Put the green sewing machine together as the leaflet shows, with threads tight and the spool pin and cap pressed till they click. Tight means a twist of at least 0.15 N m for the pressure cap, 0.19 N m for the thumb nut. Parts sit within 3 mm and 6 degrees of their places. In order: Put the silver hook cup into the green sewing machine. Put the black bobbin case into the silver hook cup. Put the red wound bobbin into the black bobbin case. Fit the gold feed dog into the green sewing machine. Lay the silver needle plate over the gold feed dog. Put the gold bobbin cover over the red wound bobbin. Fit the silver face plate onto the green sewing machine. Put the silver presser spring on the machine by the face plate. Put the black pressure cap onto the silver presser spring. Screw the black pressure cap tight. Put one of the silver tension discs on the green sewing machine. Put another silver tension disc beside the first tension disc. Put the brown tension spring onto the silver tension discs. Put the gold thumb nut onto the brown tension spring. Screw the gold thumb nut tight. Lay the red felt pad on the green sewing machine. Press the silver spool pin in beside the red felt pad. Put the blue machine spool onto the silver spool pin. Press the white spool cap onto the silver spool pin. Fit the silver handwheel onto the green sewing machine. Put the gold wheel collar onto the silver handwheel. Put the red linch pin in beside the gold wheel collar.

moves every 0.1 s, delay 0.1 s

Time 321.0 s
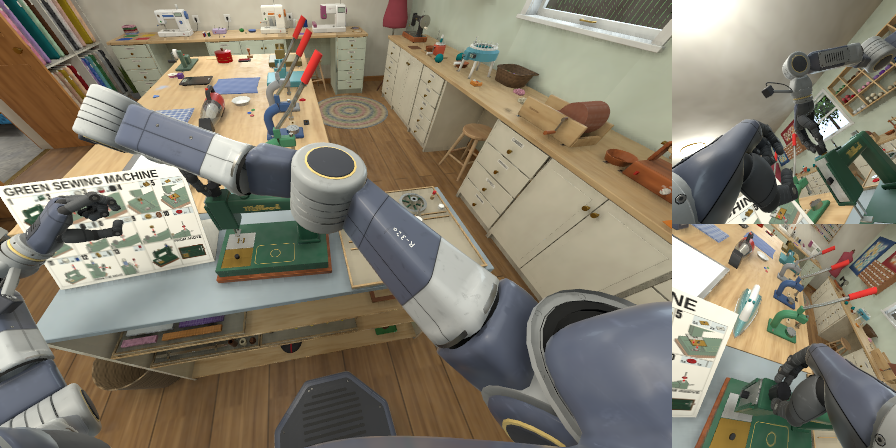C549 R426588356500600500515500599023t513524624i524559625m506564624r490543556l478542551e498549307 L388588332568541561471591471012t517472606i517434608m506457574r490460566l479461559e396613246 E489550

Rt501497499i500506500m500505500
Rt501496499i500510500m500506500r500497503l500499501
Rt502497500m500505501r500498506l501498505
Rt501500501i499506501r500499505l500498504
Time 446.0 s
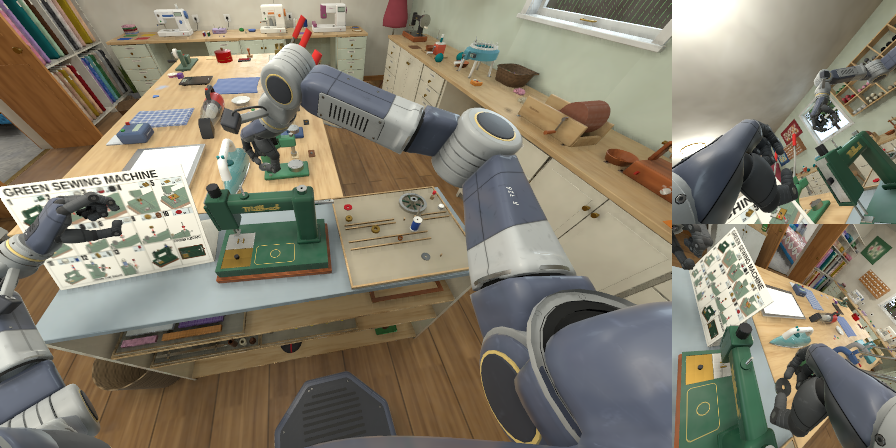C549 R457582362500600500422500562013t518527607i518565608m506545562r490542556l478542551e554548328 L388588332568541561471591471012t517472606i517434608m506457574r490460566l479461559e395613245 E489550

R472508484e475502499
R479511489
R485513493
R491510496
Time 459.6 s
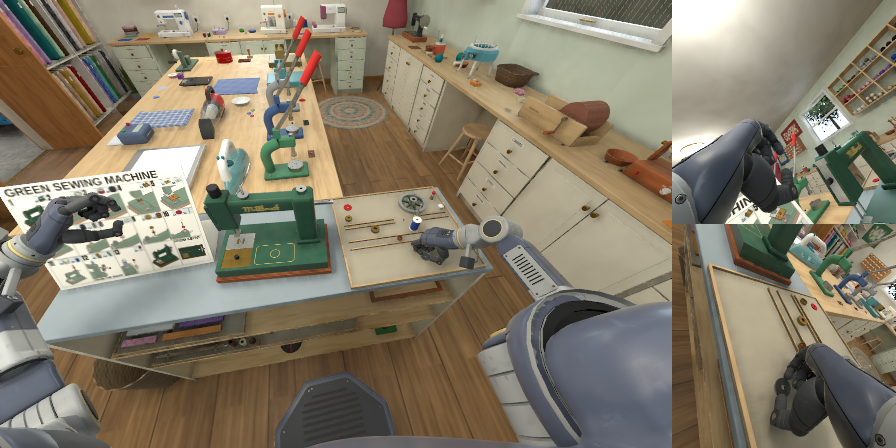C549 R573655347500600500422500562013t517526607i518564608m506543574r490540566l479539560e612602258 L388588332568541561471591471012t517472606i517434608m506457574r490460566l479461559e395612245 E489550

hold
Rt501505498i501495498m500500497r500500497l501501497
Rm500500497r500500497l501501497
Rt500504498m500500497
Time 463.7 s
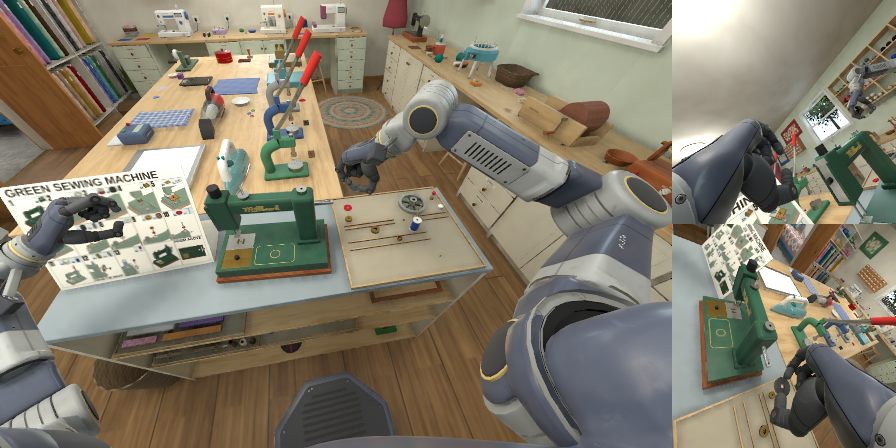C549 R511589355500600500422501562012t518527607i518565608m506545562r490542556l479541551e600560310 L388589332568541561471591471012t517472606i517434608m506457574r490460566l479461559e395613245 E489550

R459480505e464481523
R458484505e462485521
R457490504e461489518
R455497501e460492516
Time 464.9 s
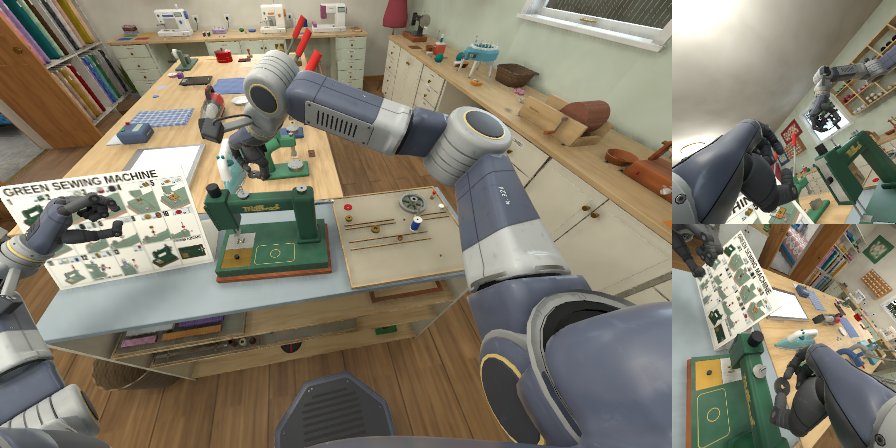C549 R452583358501600499422501562012t518527607i518565608m506545562r490542556l479541551e548547328 L388588332568541561471591471012t517472606i517434608m506457574r490460566l479461559e395612245 E489550

R484513496
R491510497
R496504497
R499502497
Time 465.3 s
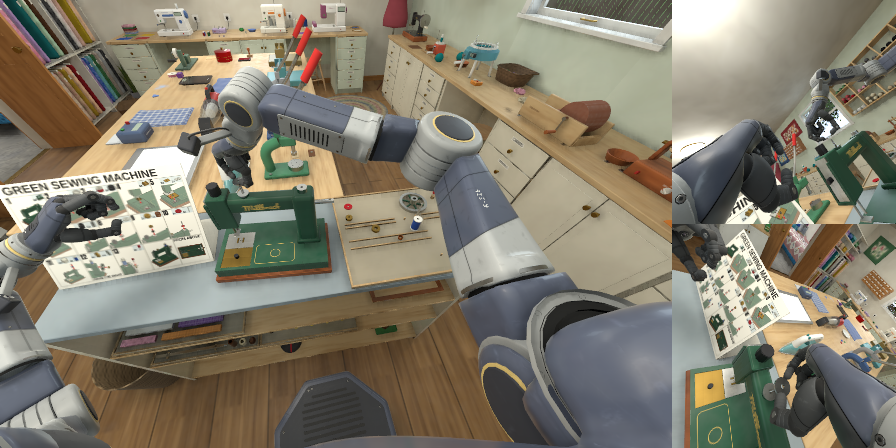C549 R443588357500600500422500562012t518527607i518565608m506545562r490542556l479541551e540549327 L388587332568541561471591471012t517472606i517434608m506457574r490460566l479461559e395612245 E489550

hold
hold
hold
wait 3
R503499499
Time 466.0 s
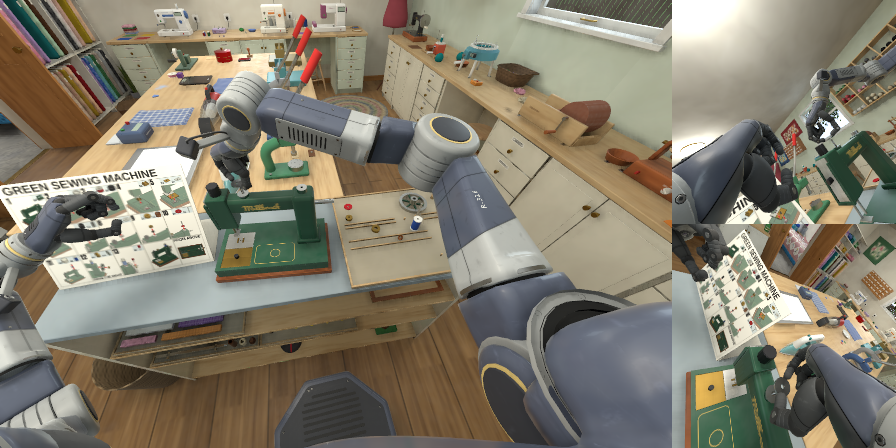C549 R442588357500600500422500562012t518527607i518565608m506545562r490542556l479541551e540549327 L388587332568541561471591471012t517472606i517434608m506457574r490460566l479461559e395612245 E489550

hold
hold
hold
R503500499
R504500498
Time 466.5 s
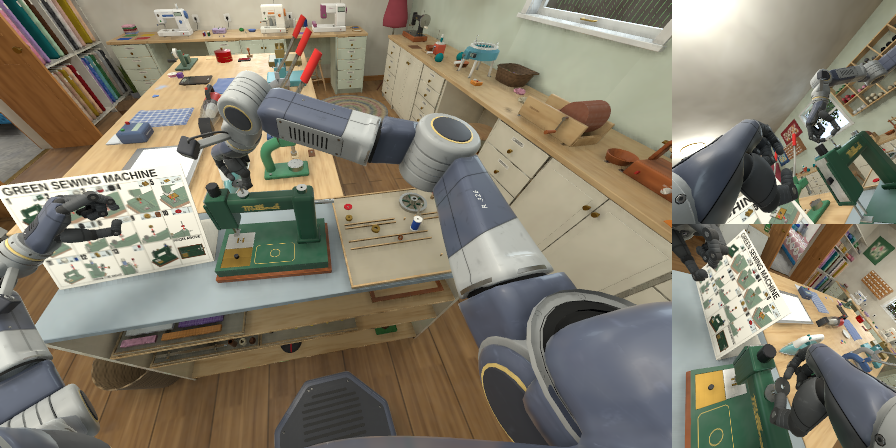C549 R443588357500600500422500562012t518527607i518565608m506545562r490542556l479541551e540549327 L388587332568541561471591471012t517472606i517434608m506457574r490460566l479461559e395612245 E489550

R504500498
hold
hold
hold
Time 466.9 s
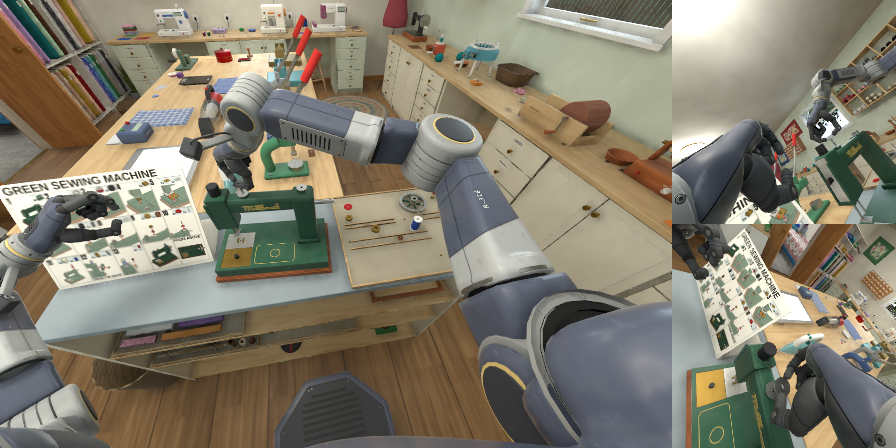C549 R444588357500600500422500562012t518527607i518565608m506545562r490542556l479541551e541549327 L388587332568541561471591471012t517472606i517434608m506457574r490460566l479461559e395612245 E489550

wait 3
R502500500
R503501500
R503502499
R502502499
R502502499
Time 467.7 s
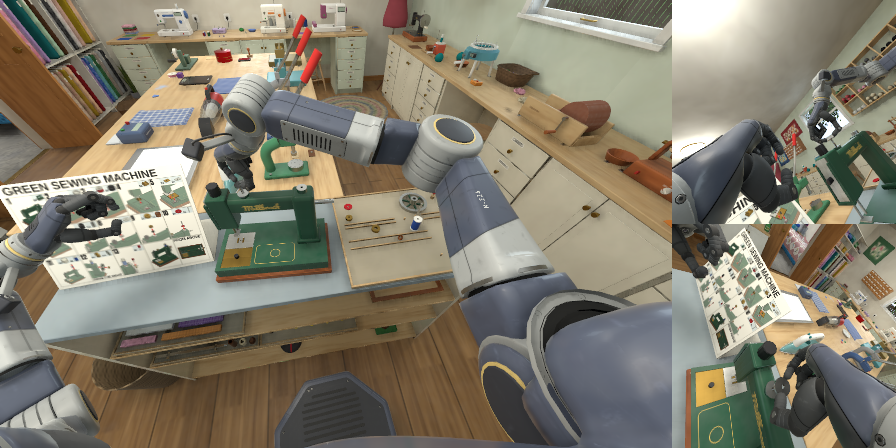C549 R444589357500600500422500562012t518528607i518565608m506545562r490542556l479541551e542550328 L388587332568541561471591471012t517472606i517434608m506457574r490460566l479461559e395612245 E489550

R502503499
hold
R501500499
hold
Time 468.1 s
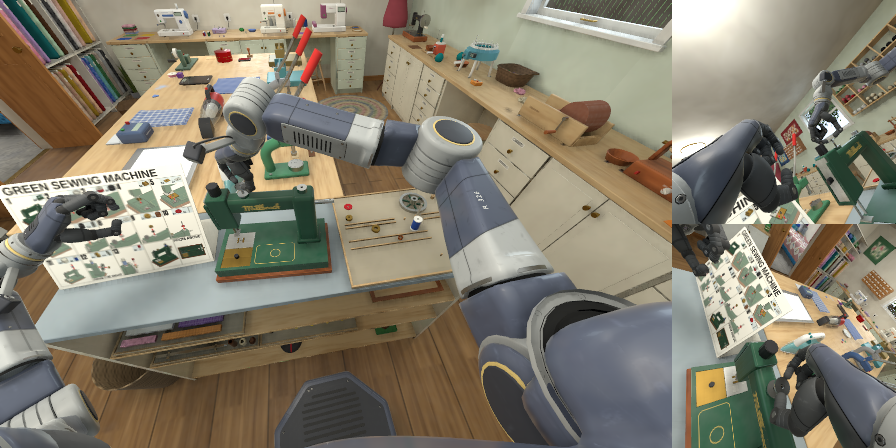C549 R444590357500600500422500562012t518528607i518565608m506545562r490542556l479541551e542550328 L388587332568541561471591471012t517472606i517434608m506457574r490460566l479461559e395612245 E489550

hold
hold
R502502499
R502504499
R502506498
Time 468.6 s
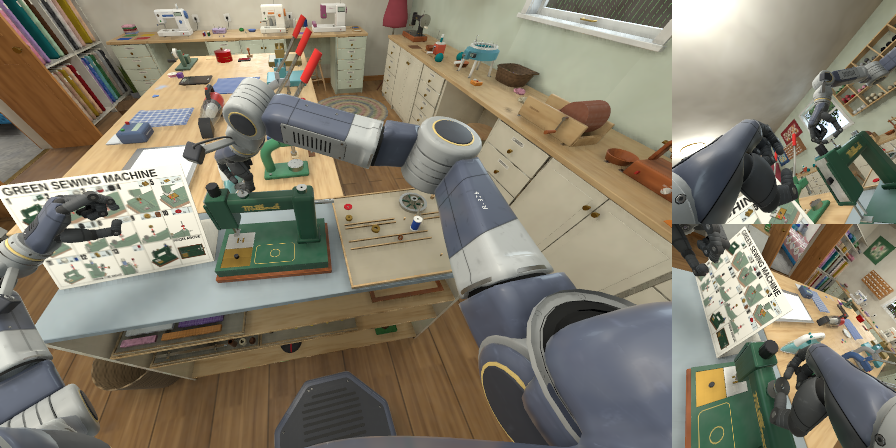C549 R444591357500600500422500562012t518528607i518565608m506545562r490542556l479541551e542551328 L388587332568541561471591471012t517472606i517434608m506457574r490460566l479461559e395612245 E489550

R502506498
R502506499t499503498i501493497r500501499
R502505499
R502504499
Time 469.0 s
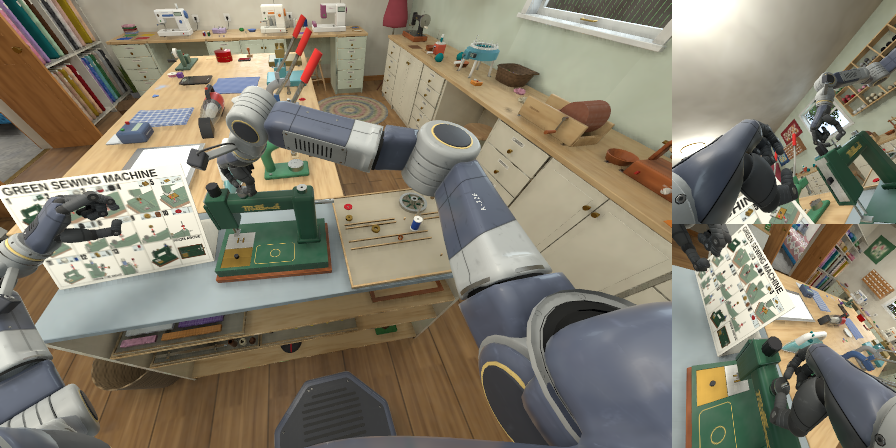C549 R444594357500600500422500562012t518528607i518565609m506545562r490543556l479541551e542552328 L388587332568541561471591471012t517472606i517434608m506457574r490460566l479461559e395612245 E489550

R502504499
hold
hold
hold
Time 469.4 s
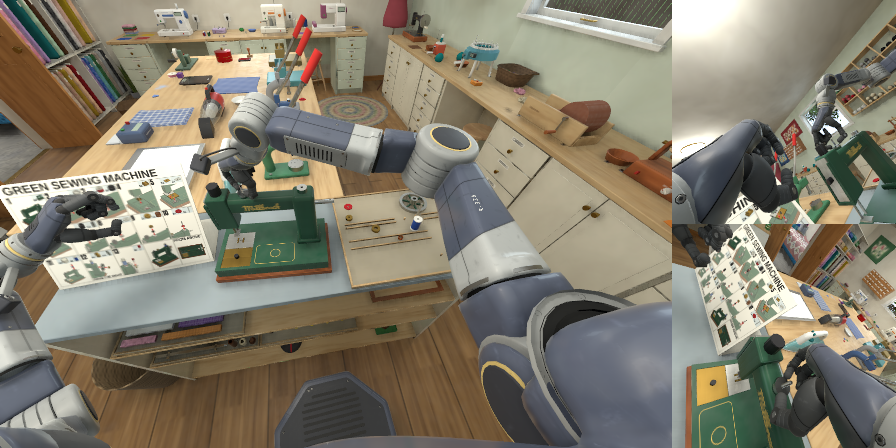C549 R444595357500600500422500562012t518528607i518565609m506545562r490543556l479541551e542553328 L388587332568541561471591471012t517472606i517434608m506457574r490460566l479461559e395612245 E489550

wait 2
Rt499502499i500496498
Rt500500499i500499500
Rt500498500i500502500
Rt500497500i500503500
R502500499t500496501i500504500
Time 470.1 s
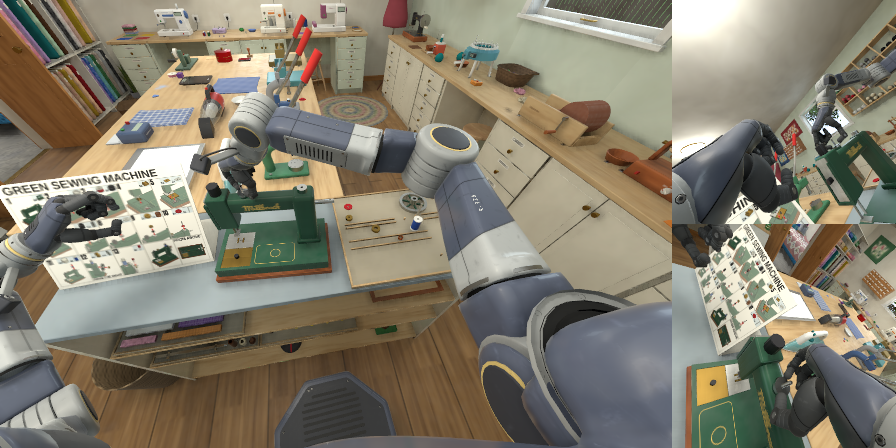C549 R444595357500600500422500562013t517527606i518565609m506545562r490543556l479541551e542553328 L388587332568541561471591471012t517472606i517434608m506457574r490460566l479461559e395612245 E489550

Rt500498500m500499504r500498504l500500502
Rm500498507l500499503
Ri499501499m500499508r500498507l501498506
R502497499t499501500i499500499m500500507l500498505
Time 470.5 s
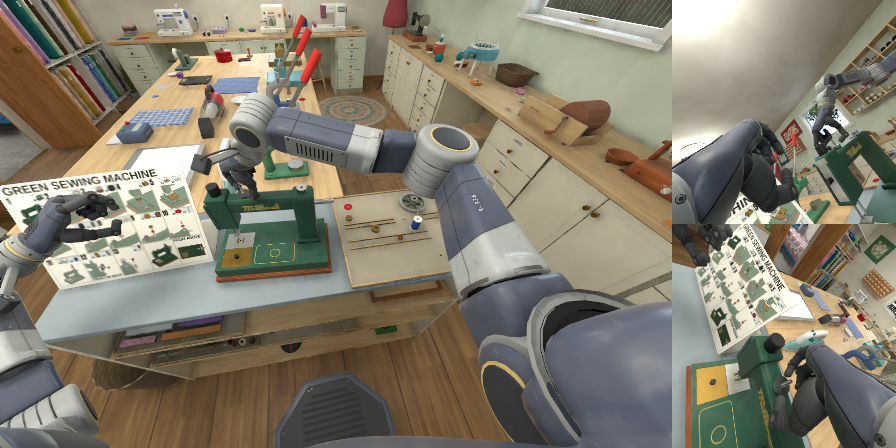C549 R444595357500600500422500562017t518524607i518569609m506544568r490541559l478541553e542553328 L388587332568541561471591471012t517472606i517434608m506457574r490460566l479461559e395612245 E489550

R502494499m500500505r500500504l500500503
R502489499r500500502l500500502
R501484499r500500502l500500502e497490499
R500485499r500500502
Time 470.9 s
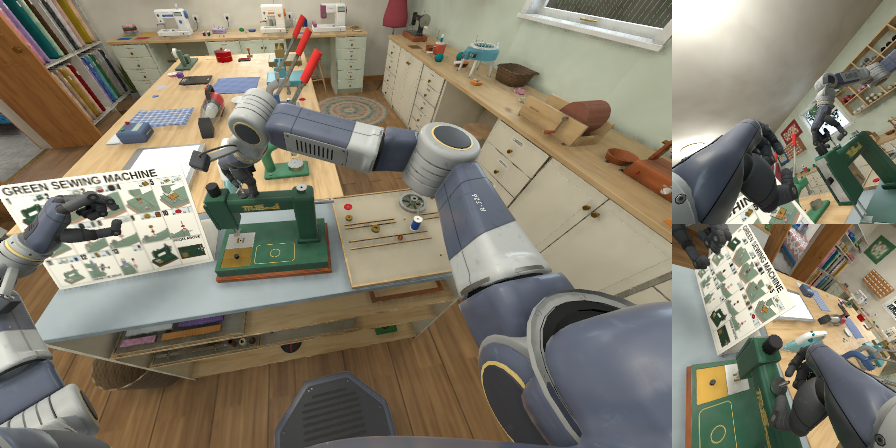C549 R444593357500600500422500562017t517525607i517569608m506543573r490541564l478540557e542552328 L388587332568541561471591471012t517472606i517434608m506457574r490460566l479461559e395612245 E489550

R501492499
hold
hold
hold
R503491500
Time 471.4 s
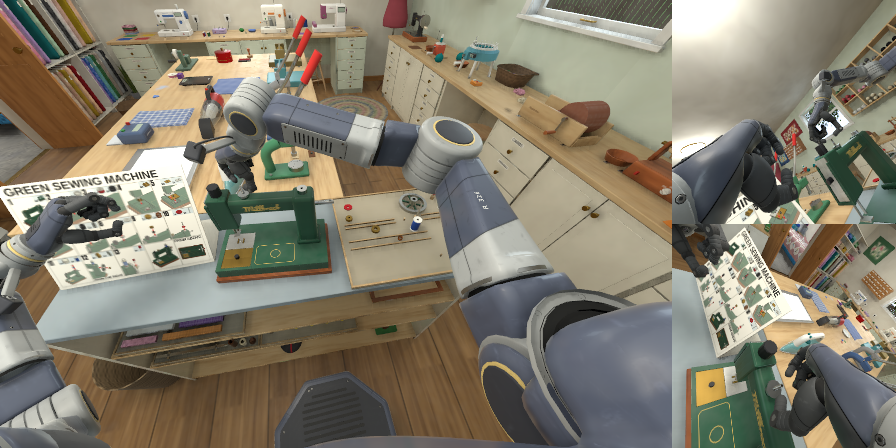C549 R444590357500600500422500562016t517525607i517569608m506543574r490541566l478539559e542550328 L388588332568541561471591471012t517472606i517434608m506457574r490460566l479461559e396613245 E489550

R505482500
R510476500
R517476499500498500500
R530483500500495500500e525495501
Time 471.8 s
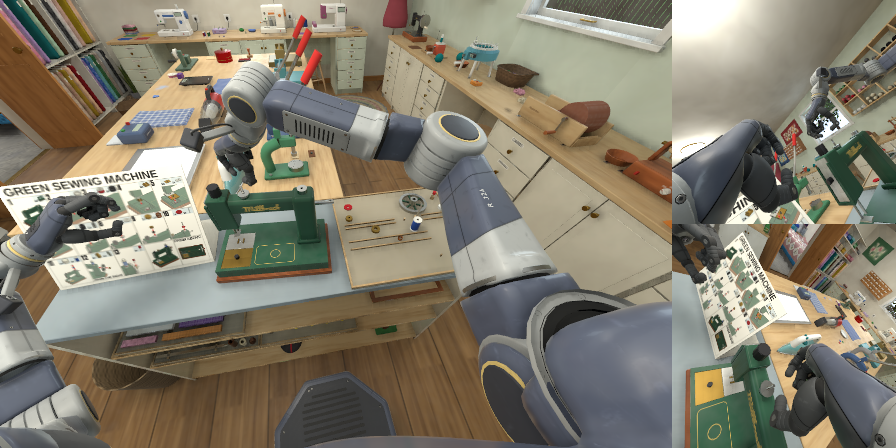C549 R446584357500600500422500562016t517525607i517569608m506543574r490541566l478539559e543548327 L388588332568541561471591471012t517472606i517434608m506457574r490460566l479461559e396612245 E489550

R544491502500492500500e540501500
R551497502500491500500e546508499
R553499502500491500500e545512496
R551499502500491500500e541512494
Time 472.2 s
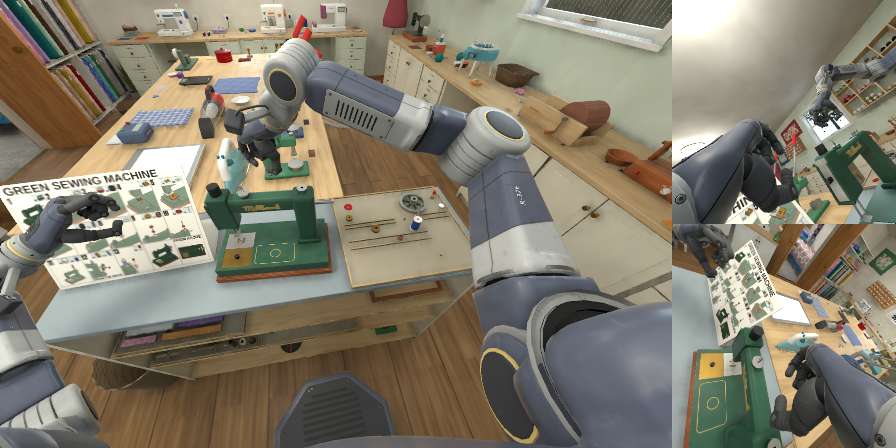C549 R465579358500600501415500553016t517525607i517569608m506543574r490541566l478539559e564549327 L388588332568541561471591471012t517472606i517434608m506457574r490460566l479461559e395613245 E489550

R550500501499490500500e538514492
R550499501499490500500e538512489
R551501502499491500500
R549508502500491499500
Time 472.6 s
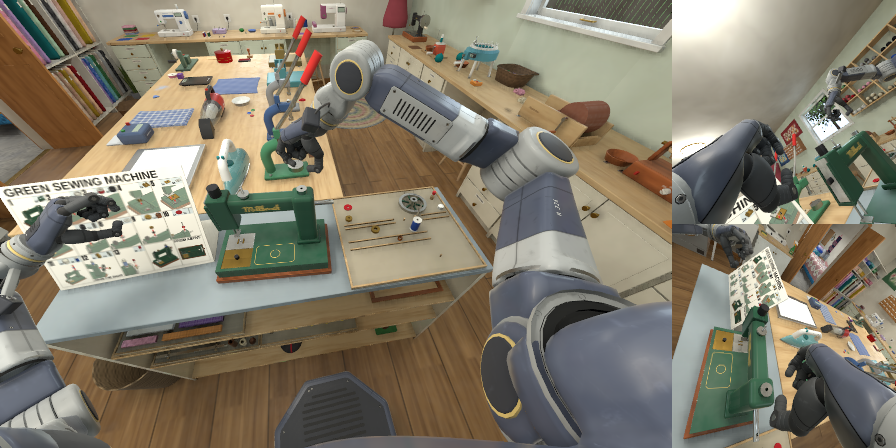C549 R487579359500600500408499540016t517525607i517569608m506543574r490541566l478539559e582555322 L388588332568541561471591471012t517472606i517434608m506457574r490460566l479461559e395613245 E489550

R546516501500491499500
R543522501499491500500e525522485
R541527501499490500500e523522484
R541529501500490500500
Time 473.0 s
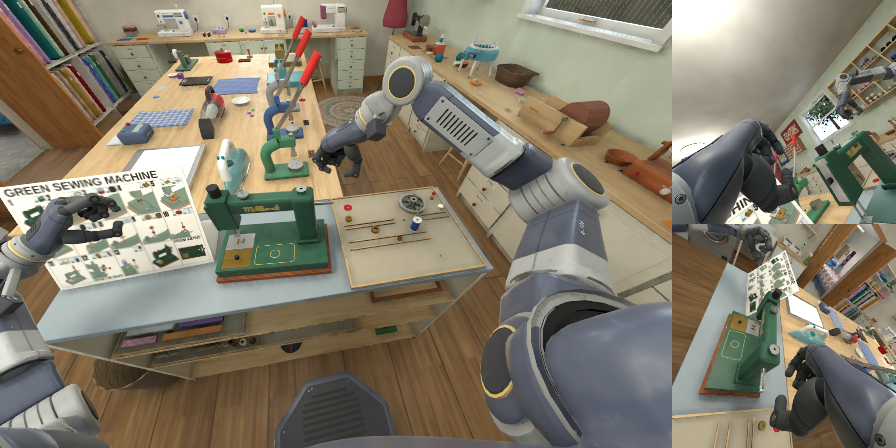C549 R505585360500600500404500529016t517525607i517569608m506543574r490541566l478539559e591563316 L388588332568541561471591471012t517472606i517434608m506457574r490460566l479461559e395613245 E489550

R541528502500491500500
R542528502500491499500
R543529502500490499500e513517484
R543528501500490500500e512514484
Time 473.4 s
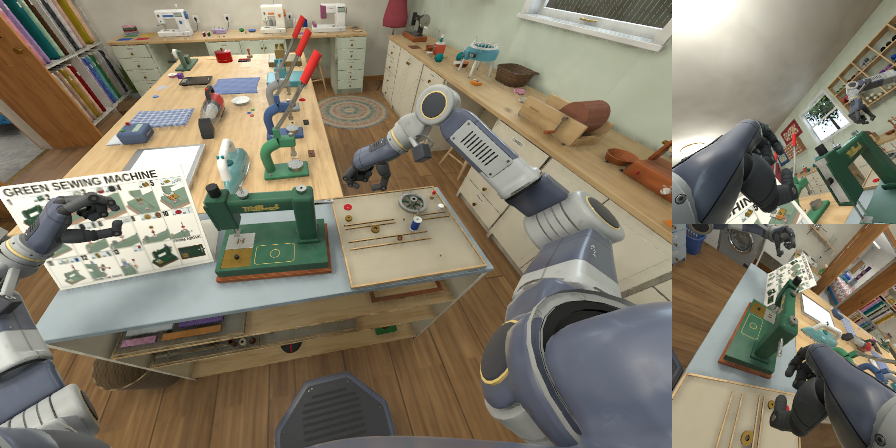C549 R525600361500600500401500512016t517525607i517569608m506543574r490541566l478539559e601575307 L388588332568541561471591471012t517472606i517434608m506457574r490460566l479461559e395612245 E489550

R543526501500491500500e510513486
R541527502500491499500e507512489
R538529503500491499500e503511492
R530535504500492500500e500512494
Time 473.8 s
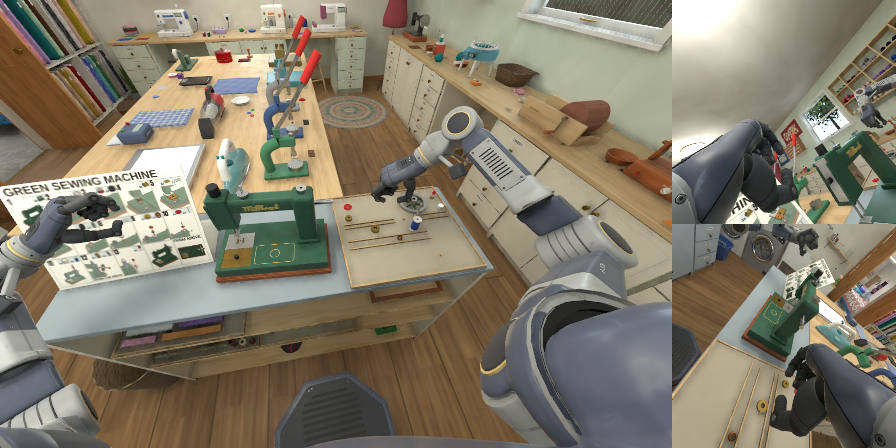C549 R543612363500600500400500498016t517525607i517569608m506543574r490541566l478539559e604580301 L388588332568541561471591471012t517472606i517434608m506457574r490460566l479461559e395612245 E489550

R523542504500494500500e497515496
R519546503500495499500e494516498
R517546503500495499500e492515499
R513543502501496500500e492514501
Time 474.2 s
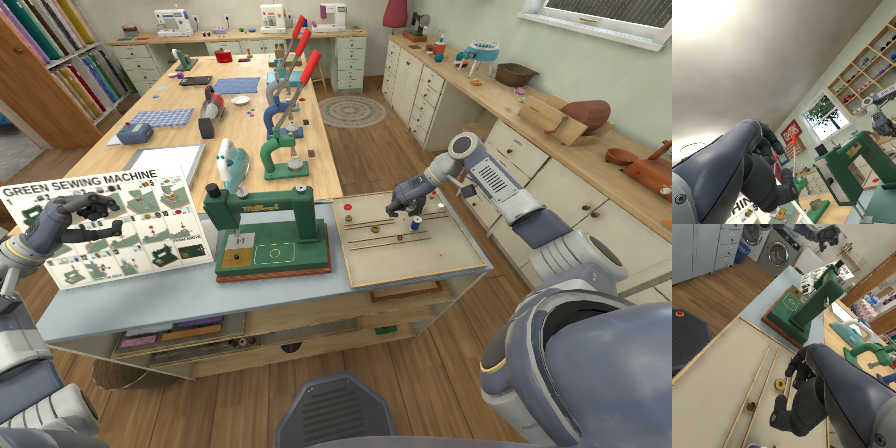C549 R552628364500600500401500490016t517525607i517569608m506543574r490541566l478539559e603586299 L388588332568541561471591471012t517472606i517434608m506457574r490460566l479461559e395612245 E489550

R508537501501497500500e492512501
R503529500e493510501
R501522498
R500514498
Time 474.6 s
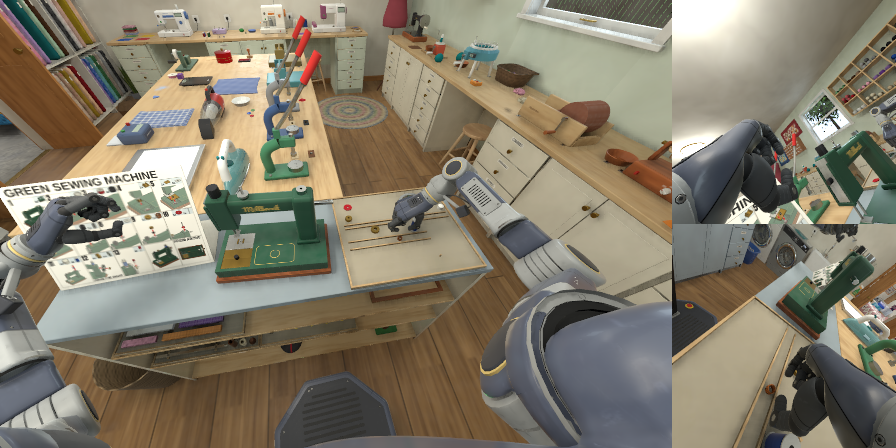C549 R556646365500600500401500485016t517525607i517569608m506543574r490541566l478539559e600593299 L388588332568541561471591471012t517472606i517434608m506457574r490460566l479461559e395613245 E489550

R500508499
R501503499
hold
hold
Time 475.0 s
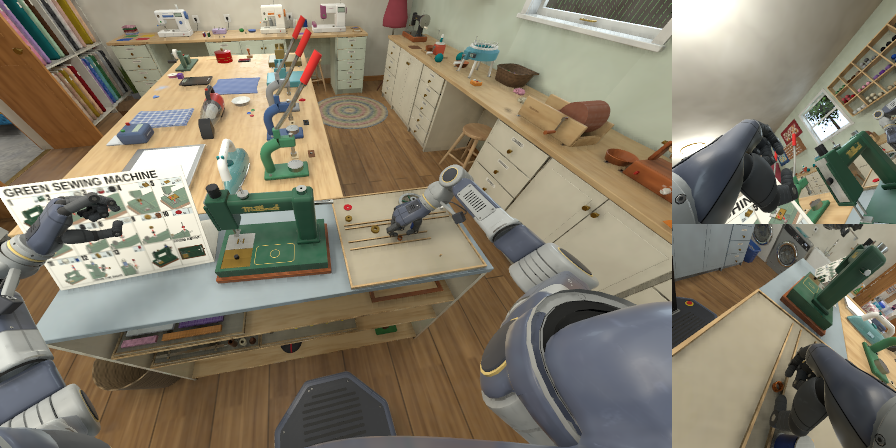C549 R556650365500600500401500485016t517525607i517569608m506543574r490541566l478539559e599594299 L388588332568541561471591471012t517472606i517434608m506457574r490460566l479461559e395612245 E489550

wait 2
R500500499
hold
R499500499
R498500499
R499500499
hold
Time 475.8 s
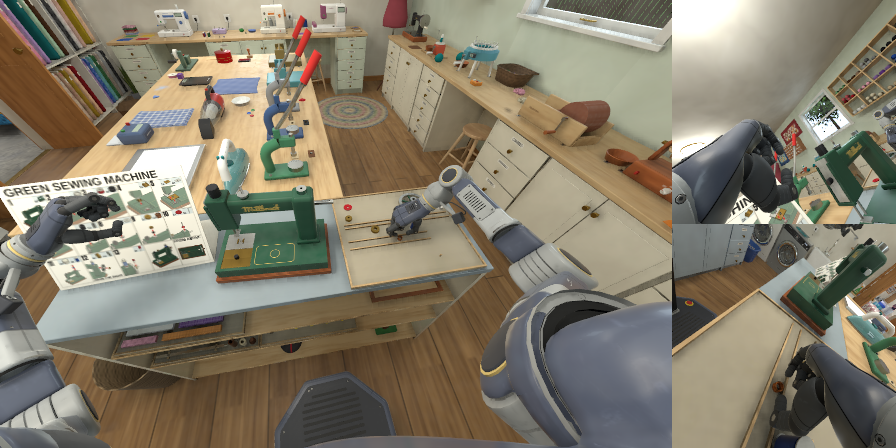C549 R556650365500600500401500485016t517525607i517569608m506543574r490541566l478539559e599594299 L388588332568541561471591471012t517472606i517434608m506457574r490460566l479461559e395612245 E489550

hold
R500503498
R499507497
R500508497
R500507497
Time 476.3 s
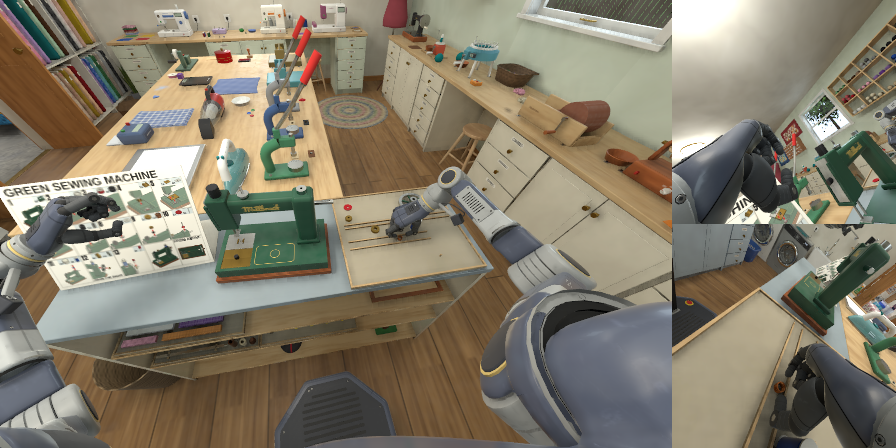C549 R555652365500600500401500485016t517525607i517569608m506543574r490541566l478539559e599595298 L388588332568541561471591471012t517472606i517434608m506457574r490460566l479461559e395612245 E489550

R500506498
R500504499
hold
hold
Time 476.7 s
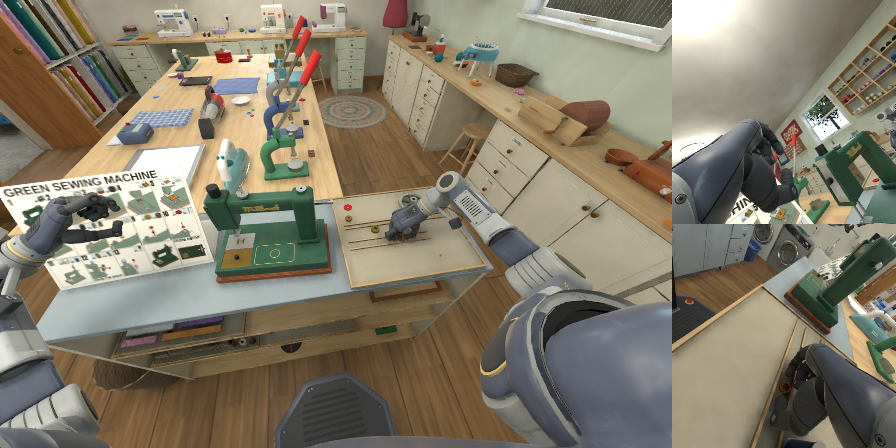C549 R555655364500600500401500485016t517525607i517569608m506543574r490541566l478539559e598596298 L388588332568541561471591471012t517472606i517434608m506457574r490460566l479461559e395612245 E489550

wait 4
R501499498
hold
hold
hold
Rt501505500i501495500
hold
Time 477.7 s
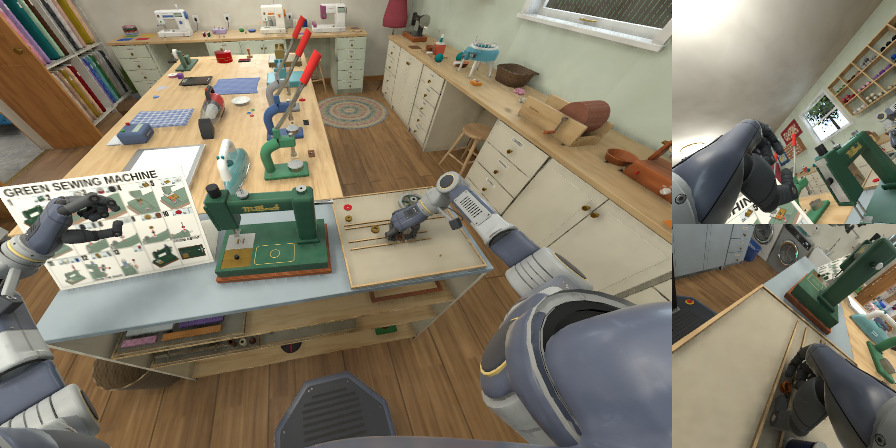C549 R555655364500600500401500485016t517525607i517569608m506543574r490541566l478539559e598596298 L388588332568541561471591471012t517472606i517434608m506457574r490460566l479461559e395612245 E489550

Ri501495500
Ri500495500
Ri500495500
Rt500502500i500495500
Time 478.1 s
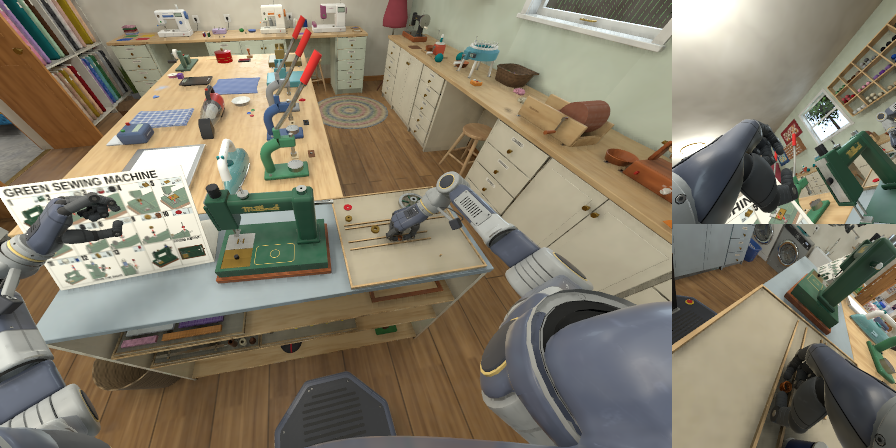C549 R555655364500600500401500485008t518530607i518562608m506543574r490541566l478539559e598596298 L388588332568541561471591471012t517472606i517434608m506457574r490460566l479461559e395612245 E489550

Rt500503500i501495500
Rt500504500i501495500
Rt500504500i501495500
Ri500495500
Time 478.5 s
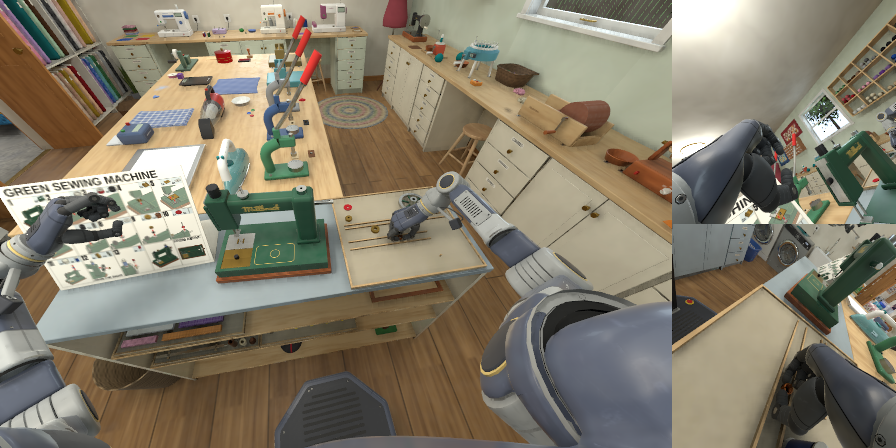C549 R555655364500600500401500485003t518533607i519557608m506543574r490541566l478539559e598596298 L388588332568541561471591471012t517472606i517434608m506457574r490460566l479461559e395612245 E489550

Rt500500498i500498498
Rt501503497i501496497m500500497r500500498l501500498
R500500500r500500497
Rt500505498i501496498m500500497l501500497
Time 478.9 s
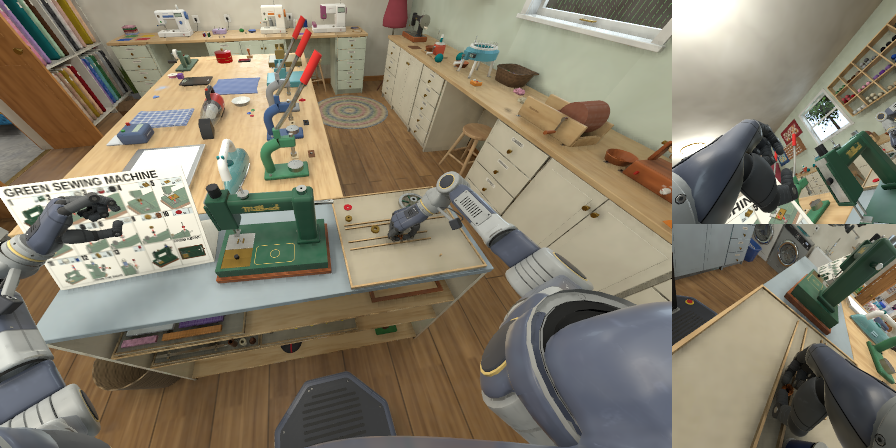C549 R556654364500600500401500485002t518533606i519556608m506543573r490541565l478539559e598596298 L388588332568541561471591471012t517472606i517434608m506457574r490460566l479461559e395612245 E489550

Ri500495498m500500497r500500497
Rm500500497r500500497l500500498
Rt499503498m500500497l500500498
Rt500502499i501497498m500500499r500500499l500500499
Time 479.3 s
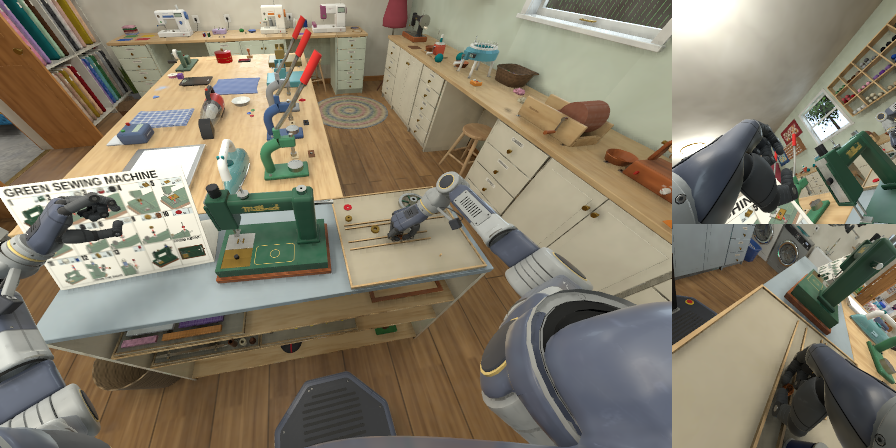C549 R555655364500600500401500485001t518534606i518556609m506543568r490541561l479539555e598596298 L388588332568541561471591471012t517472606i517434608m506457574r490460566l479461559e395612245 E489550

R501499501t500500499i501500500m500500502r500500502l500500501
Rt500498500i500502500r500500502
Rt500497500i500503500
Rt500495501i500504500
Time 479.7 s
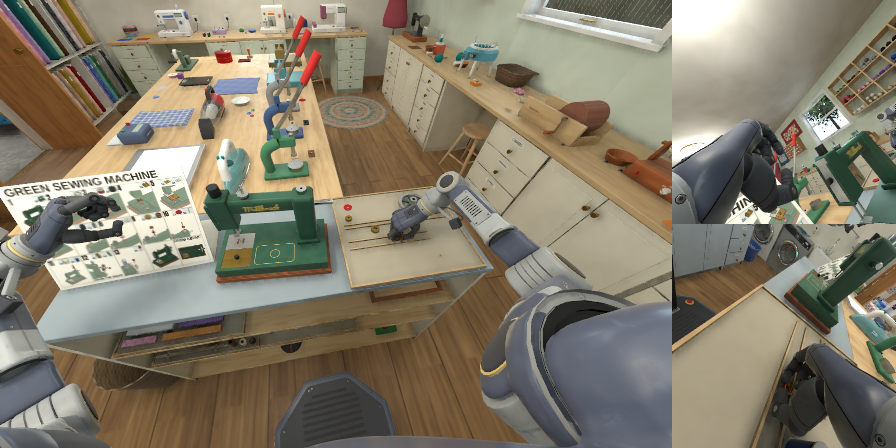C549 R555654364500600500401500485003t519533606i519557609m506543570r490540562l479539556e598596298 L388588332568541561471591471012t517472606i517434608m506457574r490460566l479461559e395612245 E489550

Rt499493500i499510499m500500501r500500501l500500501
Rt499495500m500500503r500500502l500500502
Rt499498500m500500503
Ri499502500m500500503r500500502l500500502
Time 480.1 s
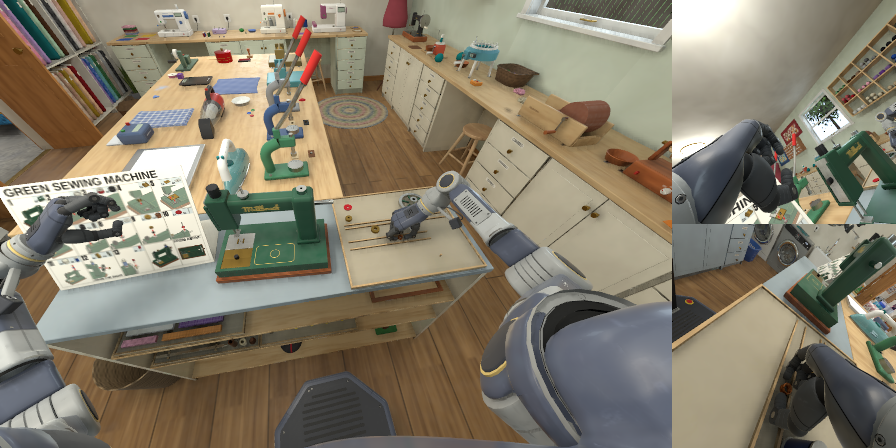C549 R555654364500600500401500485014t518526606i518567608m506543572r490540564l479539557e598596298 L388588332568541561471591471012t517472606i517434608m506457574r490460566l479461559e395612245 E489550

Rr500500502
R500500500
R500500501l500500501
R500500501
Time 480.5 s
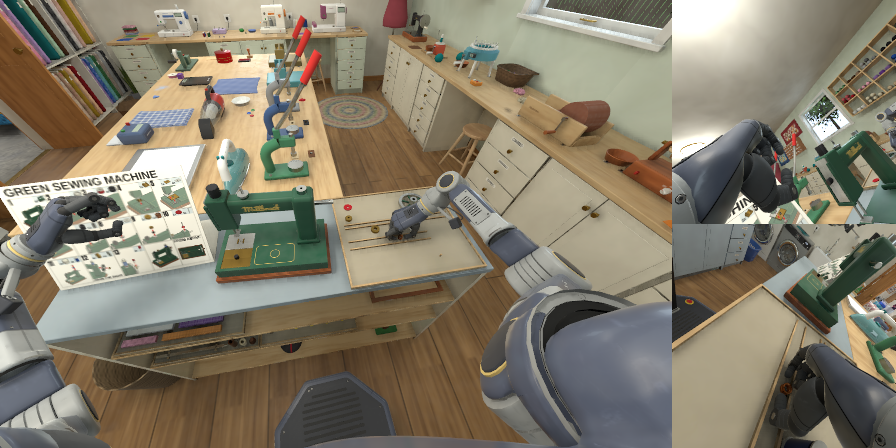C549 R555655365500600500401500485014t518526607i517568608m506543574r490540566l479539559e598596298 L388588332568541561471591471012t517472606i517434608m506457574r490460566l479461559e395612245 E489550

hold
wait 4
R500500500
R500500501
R500500502
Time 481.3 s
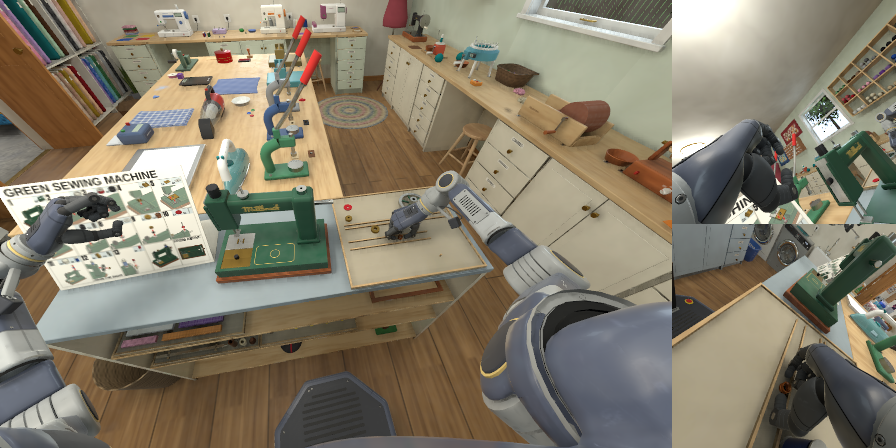C549 R555655365500600500401500485014t518526607i517568608m506543574r490540566l478539560e597596299 L388588332568541561471591471012t517472606i517434608m506457574r490460566l479461559e395612245 E489550

R500500501
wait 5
Rt500505500i501495500
hold
Ri501495500
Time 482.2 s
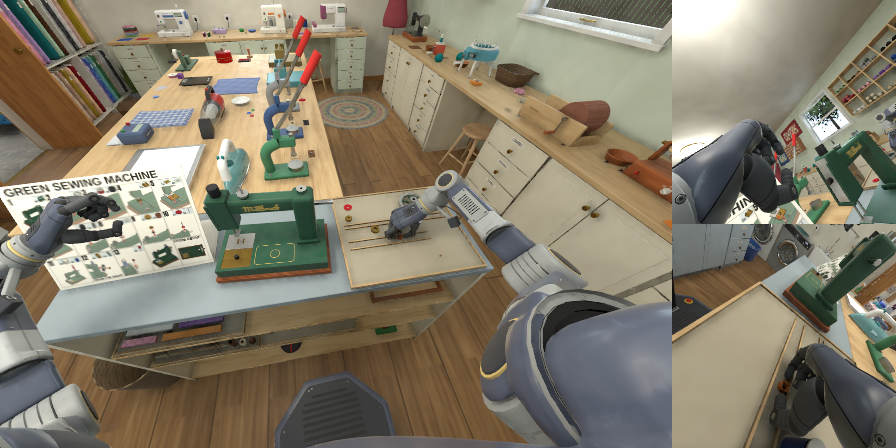C549 R555655366500600500401500485011t518528607i518565608m506543574r490540566l478539560e597596299 L388588332568541561471591471012t517472606i517434608m506457574r490460566l479461559e395612245 E489550

Ri500495500
Rt500501500i500495500
Rt500502500i500495500
Rt500499499i500499499
